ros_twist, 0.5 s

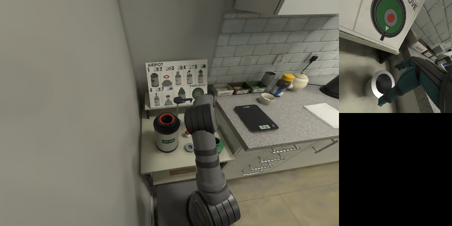R 576 -191 893, 1 -1 -100, 74 -67 1, 81, tips 12 -10 103, 18 86 105, 3 90 105. Base. Camera 21 148 1480, 70 -9 -71, -13 -99 0

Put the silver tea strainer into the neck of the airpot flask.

twist: {linear: {x: 0.000, y: 0.001, z: -0.068}, angular: {x: 0.00, y: 0.00, z: 0.00}}
gripper: {position: 0.081}
thumb: {thumb_x: 0.000, thumb_y: 0.000, thumb_z: 0.000}
index: {index_x: 0.000, index_y: 0.000, index_z: 0.000}
middle: {middle_x: 0.000, middle_y: 0.000, middle_z: 0.000}
cmd_vel: {linear: {x: 0.000, y: 0.000}, angular: {z: 0.000}}
